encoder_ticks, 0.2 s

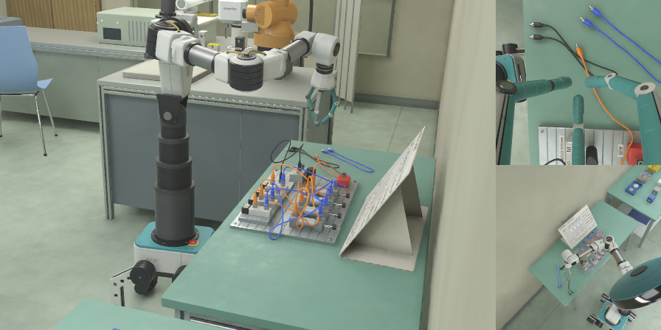R joints 85 38 -79 108 94 -85 108, 558 -41 167, -5 26 -96, 79 -58 -20, 20, tips 0 -17 199, 14 9 200, -14 8 200. Torso joints 342. Base. Camera 683 -2142 787, -17 92 -36, 98 19 3
3011,2475,1150,3282,3113,1085,3273,20,0,-17,199,14,9,200,-14,8,200,342,0,0,2048

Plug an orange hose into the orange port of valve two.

3007,2437,1139,3264,3109,1108,3415,20,0,-17,200,14,9,200,-15,8,199,342,0,0,2048
